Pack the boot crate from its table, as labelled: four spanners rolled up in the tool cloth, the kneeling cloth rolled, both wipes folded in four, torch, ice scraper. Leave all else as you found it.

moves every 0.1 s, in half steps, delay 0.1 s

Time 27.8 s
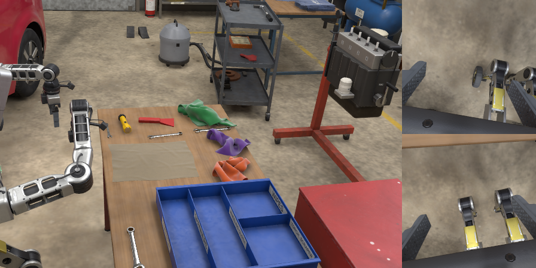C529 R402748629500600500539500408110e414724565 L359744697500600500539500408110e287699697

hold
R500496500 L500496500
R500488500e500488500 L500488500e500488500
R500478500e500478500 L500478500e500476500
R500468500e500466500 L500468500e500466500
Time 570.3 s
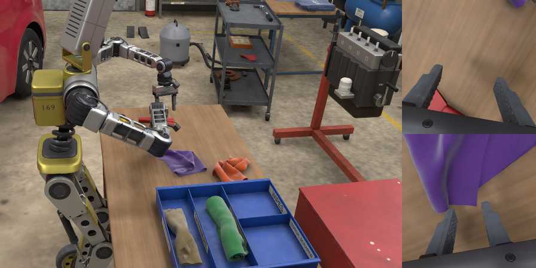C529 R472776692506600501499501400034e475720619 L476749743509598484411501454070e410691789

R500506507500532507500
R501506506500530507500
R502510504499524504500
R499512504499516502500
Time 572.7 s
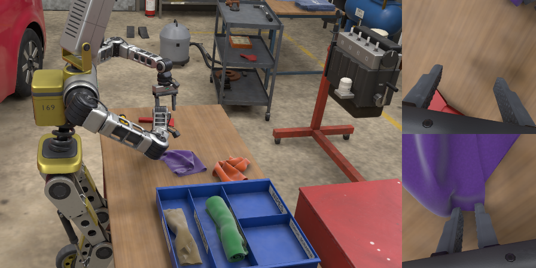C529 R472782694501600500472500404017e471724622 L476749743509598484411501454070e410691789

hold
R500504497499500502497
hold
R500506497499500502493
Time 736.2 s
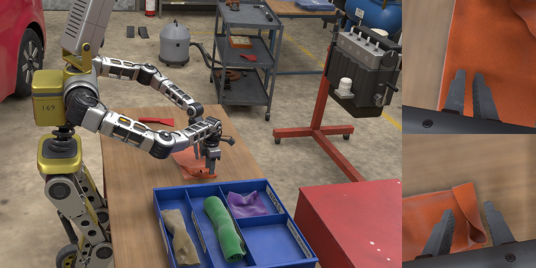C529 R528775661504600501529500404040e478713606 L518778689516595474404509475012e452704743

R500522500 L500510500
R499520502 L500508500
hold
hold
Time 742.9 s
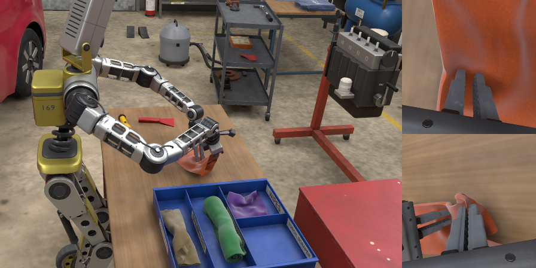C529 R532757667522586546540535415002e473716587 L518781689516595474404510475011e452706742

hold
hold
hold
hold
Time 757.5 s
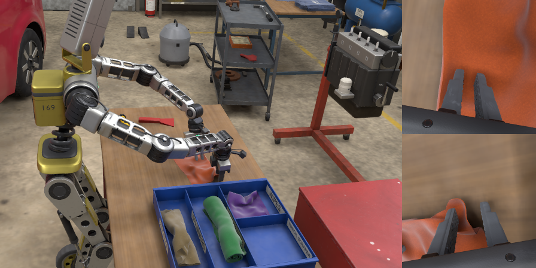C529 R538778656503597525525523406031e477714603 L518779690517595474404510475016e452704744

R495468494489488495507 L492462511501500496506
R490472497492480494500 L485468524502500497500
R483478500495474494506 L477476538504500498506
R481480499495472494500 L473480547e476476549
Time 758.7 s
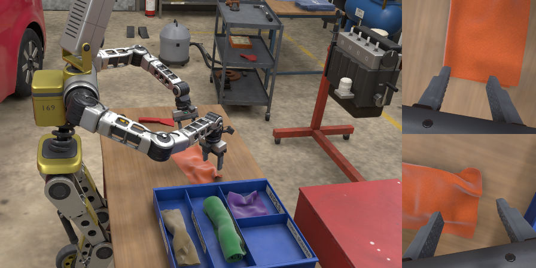C529 R529762655508599513572503430072e478707593 L504762713523595481405518475049e439691769

R483478500495472494506 L474482545503500500506
R482478501495472494500 L475480544503500500500
R483482503495472494500 L478480541504500498500
R490490500496482495500 L484488525
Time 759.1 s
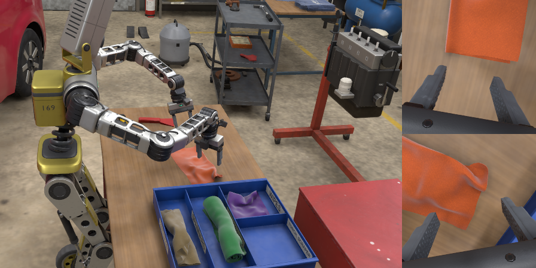C529 R525758655511599511585497447084e478705591 L499758723524596483405519475060e431689777

hold
hold
hold
R496500505499486502500
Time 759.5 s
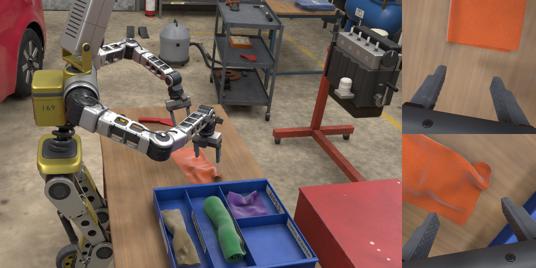C529 R524756655512599510589494455084e478704590 L497756726525596484405520475060e428688779

R494502508497470500500
R494502508496464499500
R496502509496464499500
R496502509496464499500
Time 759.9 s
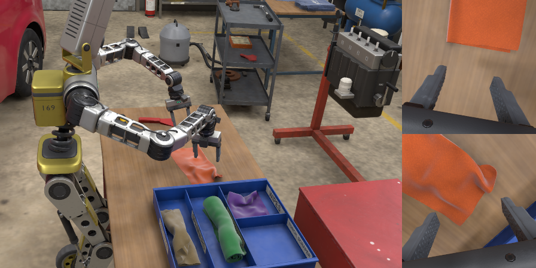C529 R523757657510599510595493471084e478704591 L497756726525596484405520475060e428688779

R496502509496464499500
R494502508496464499500
R495504506496464499500
R495504506494464501500
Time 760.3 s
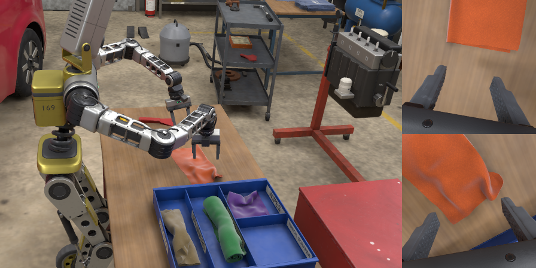C529 R522757659508599509600492497084e479704593 L497756726525596484405520475060e428688779

R496502509494464501500e505490514
R495502511496464499500
R494502508496464499500
R495502506496464499500
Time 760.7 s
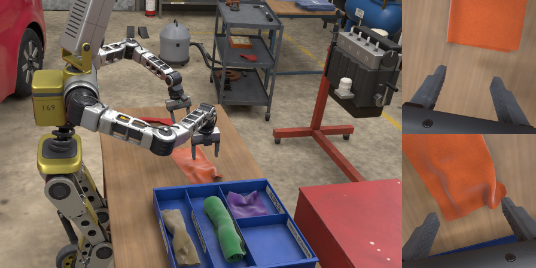C529 R521758660506600508597493524084e480703595 L497756726525596484405520475060e428688779

R497502508496464499500
R496504509496464499500
R495502511496464499500
R496502509496466499500
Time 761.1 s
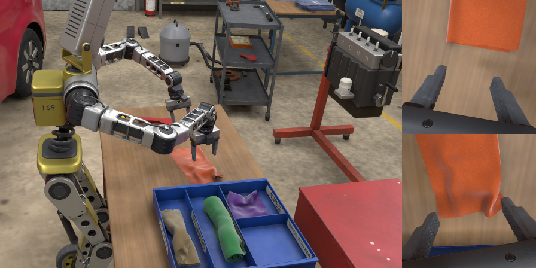C529 R520758662504600506587494550084e480702598 L497756726525596484405520475060e428688779

R495502506496466499500
R494504508497464500500
R493504510497464500500
R495506511497464500500
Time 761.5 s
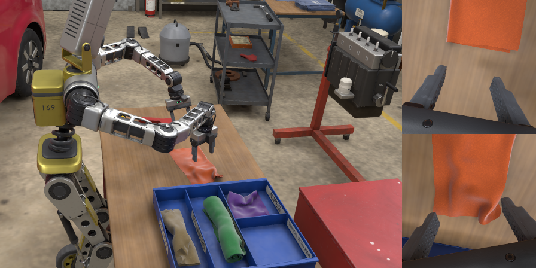C529 R519759664503600504571495571084e481702600 L497756726525596484405520475060e428688779

R496506509500464500500
R496504509500464500500
R495504511500464500500e503494510
R495504511497464500500
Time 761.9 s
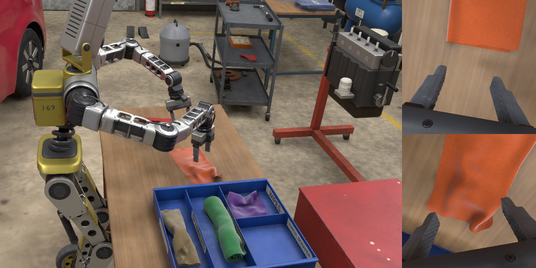C529 R518760666502600503549496587084e481702602 L497756726525596484405520475060e428688779

R495504511497464500500
R496504509499464502500
R496506509500464500500
R496506509498464499500
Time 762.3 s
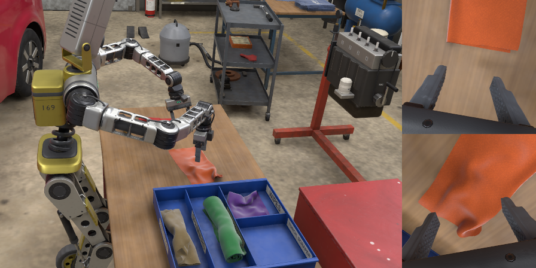C529 R517761668501600502524497597084e481701604 L497756726525596484405520475060e428688779

R495506511498464499500
R496504509497464500500
R496506509499464502500
R495506511499464502500
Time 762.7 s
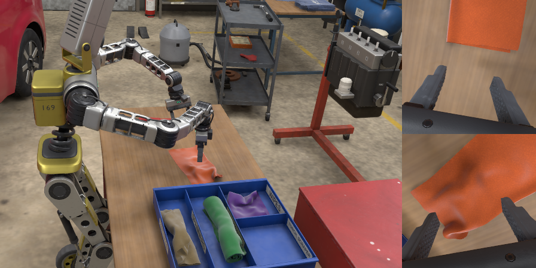C529 R516762670500600501497499600084e481702606 L497756726525596484405520475060e428688779

R495506511498464499500
R495506511498464499500
R496506509500466500500
R498504506499480502500
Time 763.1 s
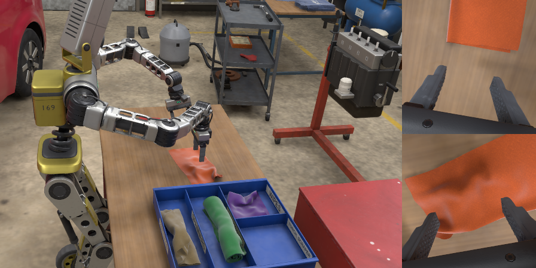C529 R515763673500600500471500596084e481702609 L497756726525596484405520475060e428688779

R499502502500492500500
hold
hold
R497514510
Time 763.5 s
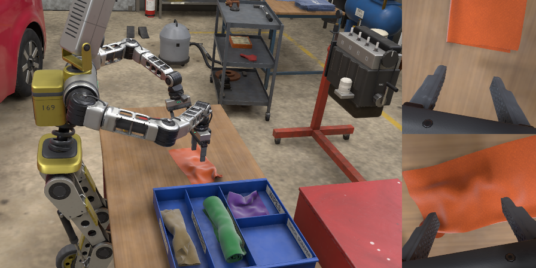C529 R515764673500600500461500592084e481702610 L497756726525596484405520475060e428688779

R493530522
R491538528e498510533
R493536527e496510532
R494536525500502500500
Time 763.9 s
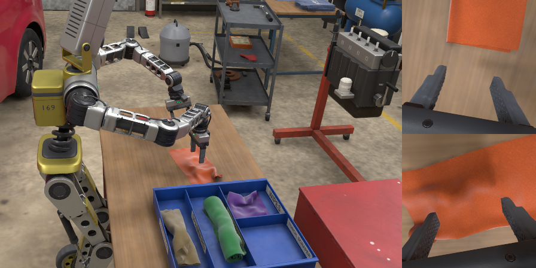C529 R514769677500600500461500592084e481704614 L497757726525596484405520475060e428688779

R495540521
R497544515
R497542510
R499526504
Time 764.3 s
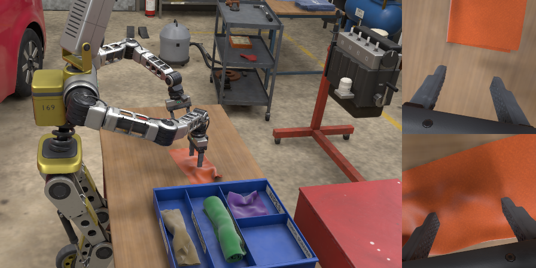C529 R513777682499600500462500593084e479708619 L497756726525596484405520475060e428688779

R499508502
hold
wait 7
R500504500
R500508500
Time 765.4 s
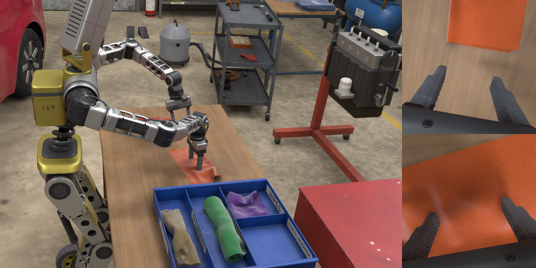C529 R512781682500600500462500593084e479710621 L497756726525596484405520475060e428688779

R500510500
R500508500
R499508502
R499510502500500500490
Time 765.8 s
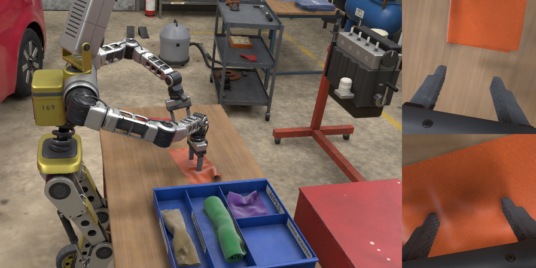C529 R513782682500600500462500593084e478710621 L497756726525596484405520475060e428688779

R500508500500500500490
hold
R498508499502498501503
R498508499502498501496
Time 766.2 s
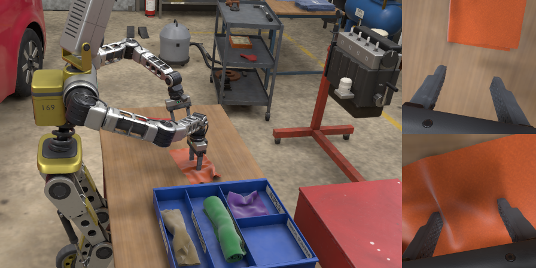C529 R513782682500600499462501593074e478710621 L497756726525596484405520475060e428688779

hold
hold
hold
R499508502500500500492 L502500501
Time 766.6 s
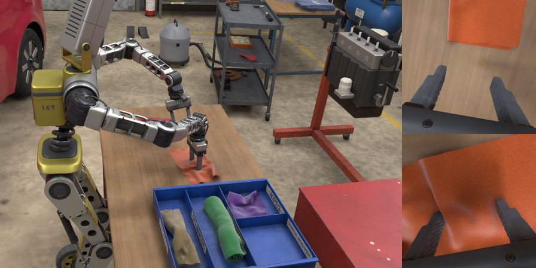C529 R513782682500600500462500592070e478710621 L497756726525596484405520475060e428688779

hold
hold
hold
R497508500502500501494
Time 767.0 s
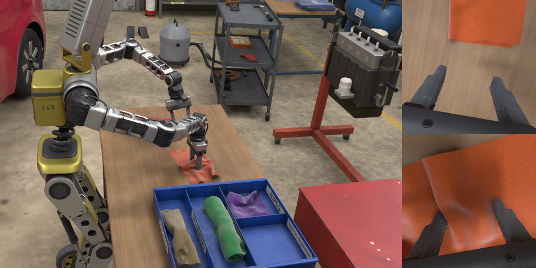C529 R513782682500600499462501592063e478710621 L497756726525596484405520475060e428688779

hold
hold
R498510499
R498510499499500502493
R497508500
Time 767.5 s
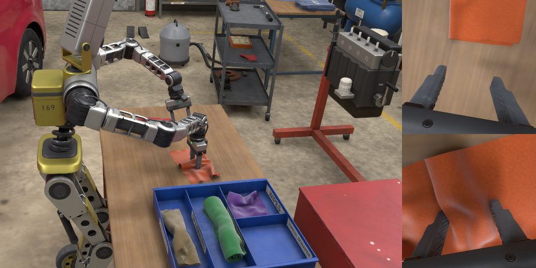C529 R513782682501600500462501592057e478710621 L497756726525596484405520475060e428688779

hold
R497508500502500501500
R497508500502500501493
hold
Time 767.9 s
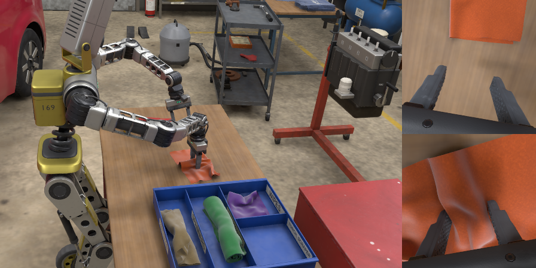C529 R513782682500600499462501593050e478710621 L497756726525596484405520475060e428688779

R497510500
hold
R497508500502500501494
hold
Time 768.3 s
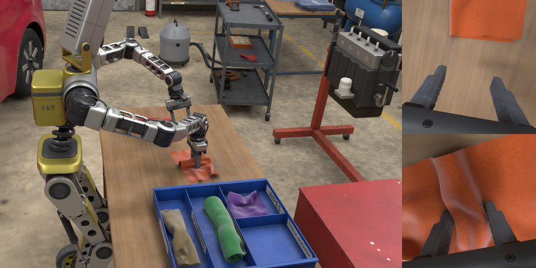C529 R513782682500600499462501593037e478710621 L497756726525596484405520475060e428688779

hold
hold
R497510500499500502493
hold
R497508500
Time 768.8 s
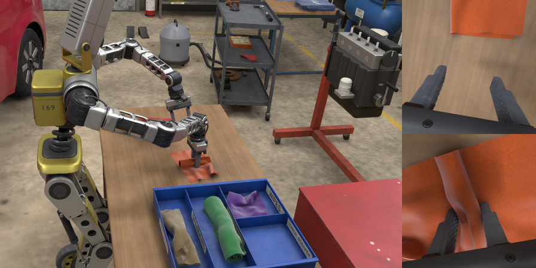C529 R513782682500600499462501593031e478710621 L497756726525596484405520475060e428688779

hold
R497508500502498501493
hold
hold
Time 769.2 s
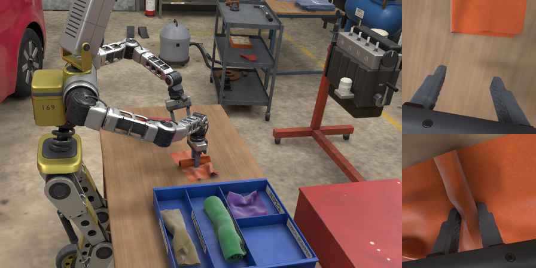C529 R513782682500600499462501593024e478710621 L497756726525596484405520475060e428688779

hold
R497510500502500501494
hold
R497508500
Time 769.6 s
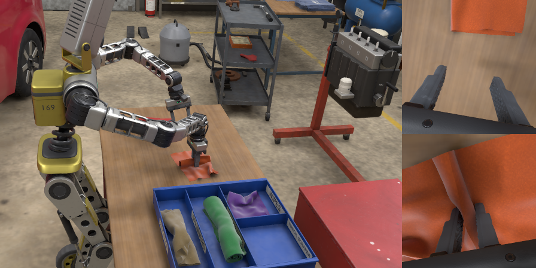C529 R513782682500600500462501592018e478710621 L497756726525596484405520475060e428688779

hold
R497508500499500502492
hold
hold
R497510500502500501500
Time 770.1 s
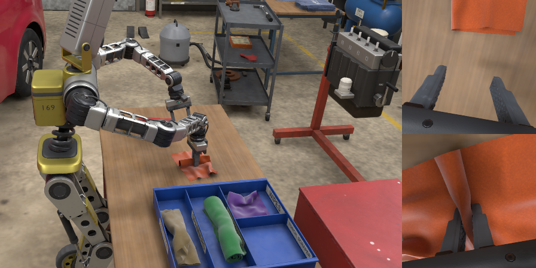C529 R513782682500600499462501593011e478710622 L497756726525596484405520475060e428688779

R497508500502500501497
hold
R497510500502500501503
hold
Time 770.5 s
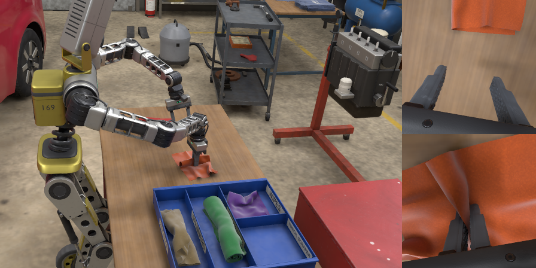C529 R513782682500600499462501593006e478710621 L497756726525596484405520475060e428688779

R497508500499500502495
hold
hold
hold
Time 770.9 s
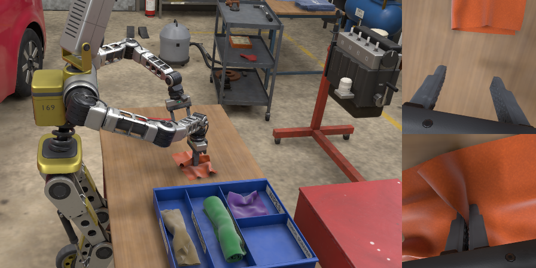C529 R513782682500600499462501593003e478710622 L497756726525596484405520475060e428688779

hold
R497510500
hold
hold
R497508500
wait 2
R498488499502500501500
R501468498502502501500
R501454498
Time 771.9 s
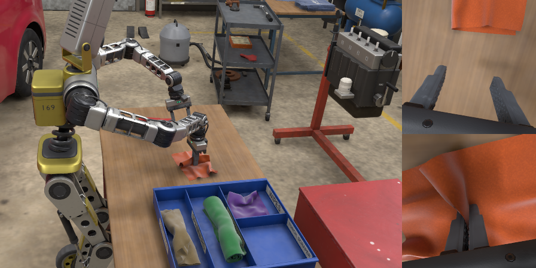C529 R512780682500600500462500593003e478710621 L497757726525596484405520475060e428688779

R498450499500504500500
R500450497
R501450498500504500500
R501452498502506501500
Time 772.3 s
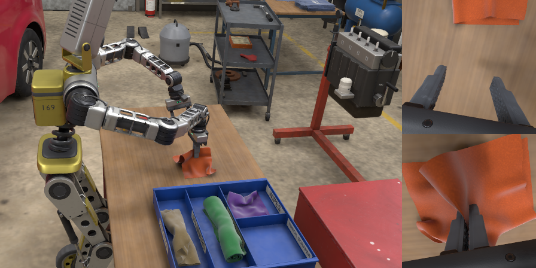C529 R513770682500600500465500593003e480706618 L497756726525596484405520475060e428688779

R501456498502510501500
R500464497503516500500
R501470496503524500500
R501472496504526501500
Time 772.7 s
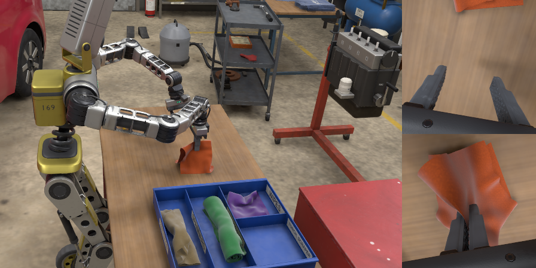C529 R513761681500600502474498596003e481702616 L497756726525596484405520475060e428688779

R499472494503526502500
R498474493502528501500
R499474494503528500500e503486485
R501474496504526501500e503484485
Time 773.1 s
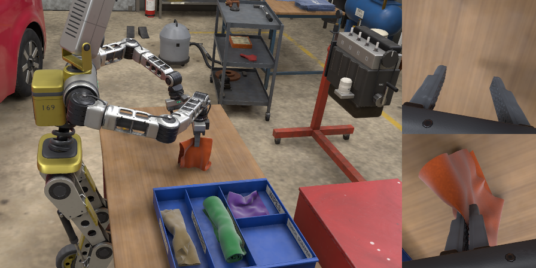C529 R512755680500600504494496600003e482700613 L497756726525596484405520475060e428688779

R501472496504526501500
R501474496504528501500
R500474497503528500500
R498474496503526500500
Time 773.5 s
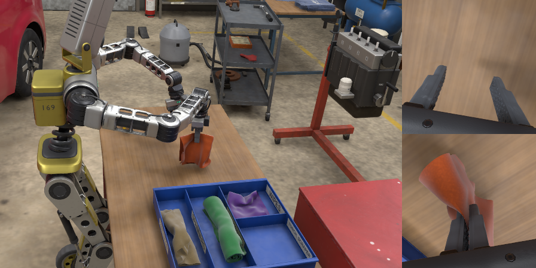C529 R513749679501600507513493599003e482698610 L497756726525596484405520475060e428688779

R498474496503526500500
R499478494504526501500
R500484493504526498500
R500488493505526496500
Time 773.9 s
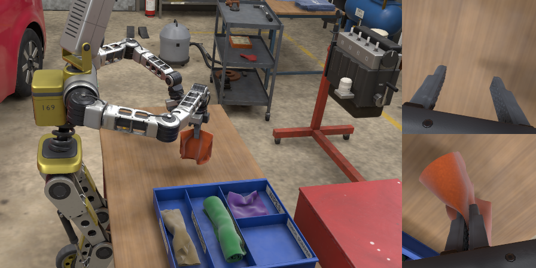C529 R512744678503600509532490594003e482696607 L497756726525596484405520475060e428688779

R499488492506526495500
R497488490506526495500
R500486490505526494500
R500486490505526494500
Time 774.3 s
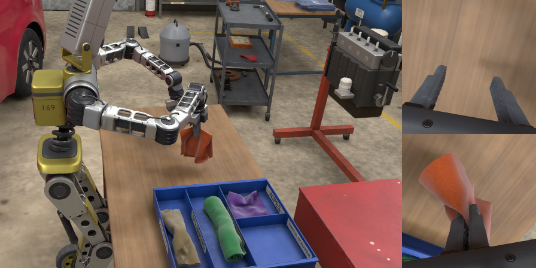C529 R512742676509599512549485586003e482696603 L497756726525596484405520475060e428688779

R500486490505526496500
R500488490505526496500
R500488490505526494500
R497488490505526494500
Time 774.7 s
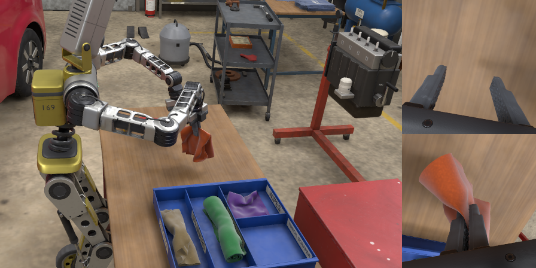C529 R512739674516598514564480574003e482696599 L497756726525596484405520475060e428688779

R497488490506526495500
R499488492505526496500
R500488490504526495500
R500486490505526494500e500488490
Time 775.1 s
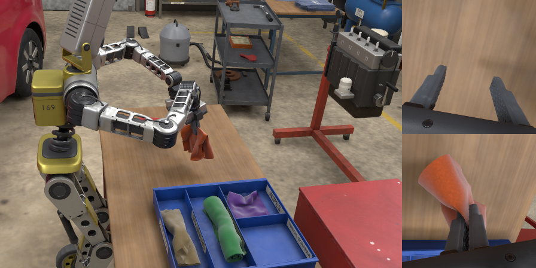C529 R512736672522597513576474560003e481696596 L497756726525596484405520475060e428688779

R500486490506526495500
R500486490506526495500
R500486493506526495500
R500486493505526494500
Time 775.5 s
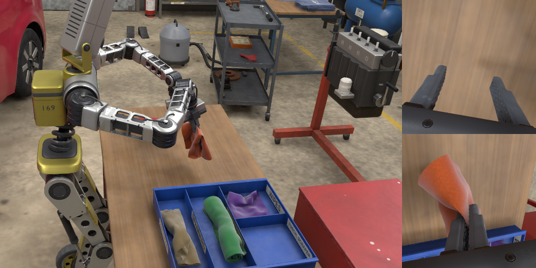C529 R511733670529595513585469543003e481694594 L497756726525596484405520475060e428688779

R500486490504526495500
R497488490505526496500
R497490490505524496500
R498494493502516497500
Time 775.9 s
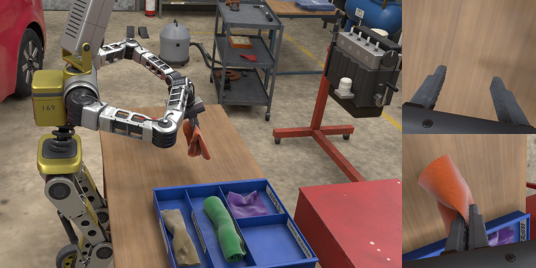C529 R511730668535593510590464525003e481693593 L497756726525596484405520475060e428688779

hold
hold
hold
hold
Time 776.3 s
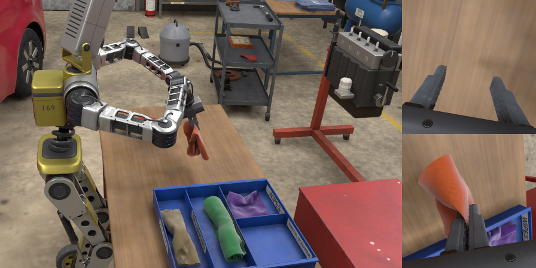C529 R511730668536593509591463521003e481693593 L497756726525596484405520475060e428688779

hold
hold
L479494502493492500500
L460486503484482501500e457496528
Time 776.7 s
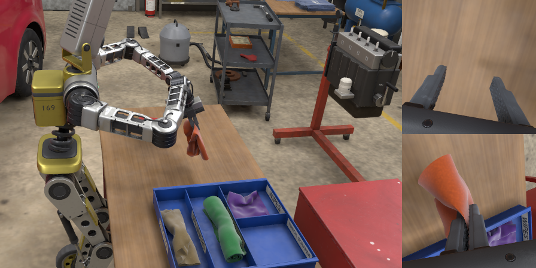C529 R511730668536593509591463521003e481693593 L497756726525596484405520475060e428688779

L452482504480480500500e446492533
L453482503481480499500
L453484503480480500500
L455482504480480500500
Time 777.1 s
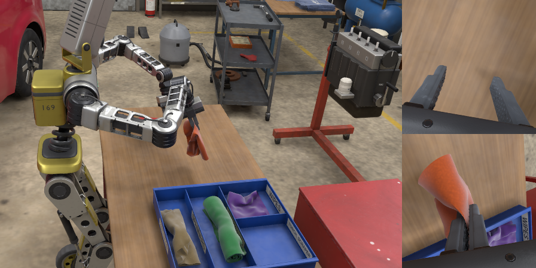C529 R511730668536593509591463521003e481693593 L486753727528593475411516458060e418687785

L455482504480480500500
L456482502480480500500
L455482504480480500500
L455482507481480499500
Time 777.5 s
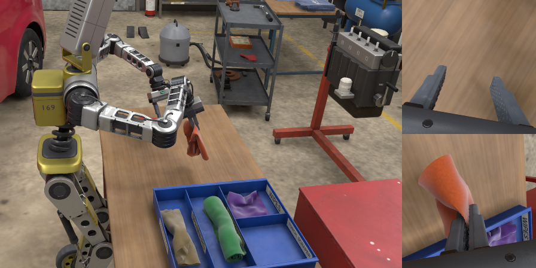C529 R511730668536593509591463521003e481693593 L477749728533588466418509443060e405687790

L454480506481480499500
L458482504483482500500
L474488501487490501500
hold
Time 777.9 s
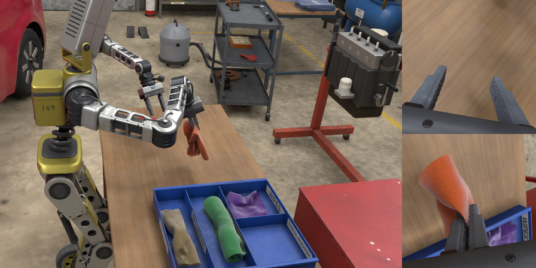C529 R511730668536593509591463521003e481693593 L468745729538583460427501432060e390688793

L500500500
hold
hold
hold
L500504497492504494503
